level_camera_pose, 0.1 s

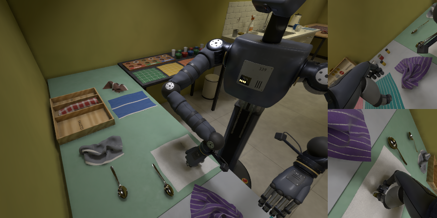R 175 710 475, 24 87 43, -89 37 -27, 0, tips 15 37 123, 24 49 125, 6 55 123, -11 43 56, -22 42 50. L 352 544 231, -12 99 -12, 84 16 52, 60, tips 15 -10 124, 21 -84 126, 4 -84 125, -12 -84 121, -27 -87 109. Base. Camera 732, 1 61 79, 100 -2 0
R544678369524587543411537473000t500500500i500500500m500500500r500500500l500500500 L588636308488599488584516552060t500500500i500500500m500500500r500500500l500500500 B500500500

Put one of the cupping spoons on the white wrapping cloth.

R544677369522589540411535471003t501497499i500502500m500504500l501500500
